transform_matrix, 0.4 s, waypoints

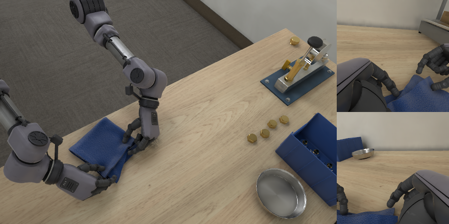R 579 -61 25, 0 69 -72, 99 7 8, 19, tips 15 23 124, 23 70 126, 5 43 74, -11 40 66, -27 37 59. L 546 47 24, -13 -67 -73, -99 13 5, 16, tips 15 -25 125, 22 -69 126, 5 -44 74, -11 -40 66, -27 -38 60. Base. Camera 857 -159 757, -37 44 -82, 67 74 10
right matrix: -0.104 0.995 0.004 0.579 0.716 0.072 0.694 -0.061 0.690 0.075 -0.720 0.025; gripper: 0.019; thumb: 0.015 0.023 0.124; index: 0.023 0.070 0.126; middle: 0.005 0.043 0.074; ring: -0.011 0.040 0.066; little: -0.027 0.037 0.059
left matrix: -0.063 -0.989 -0.130 0.546 -0.730 0.135 -0.670 0.047 0.681 0.053 -0.731 0.024; gripper: 0.016; thumb: 0.015 -0.025 0.125; index: 0.022 -0.069 0.126; middle: 0.005 -0.044 0.074; ring: -0.011 -0.040 0.066; little: -0.027 -0.038 0.060
base: 0.000 0.000 0.000

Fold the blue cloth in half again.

right matrix: -0.102 0.995 0.004 0.578 0.718 0.070 0.692 -0.062 0.688 0.073 -0.722 0.024; gripper: 0.021; thumb: 0.013 0.021 0.124; middle: 0.005 0.043 0.073; little: -0.027 0.037 0.058
left matrix: -0.064 -0.990 -0.129 0.543 -0.730 0.135 -0.670 0.047 0.680 0.052 -0.731 0.022; gripper: 0.008; thumb: 0.015 -0.032 0.125; index: 0.022 -0.064 0.126; little: -0.027 -0.037 0.059
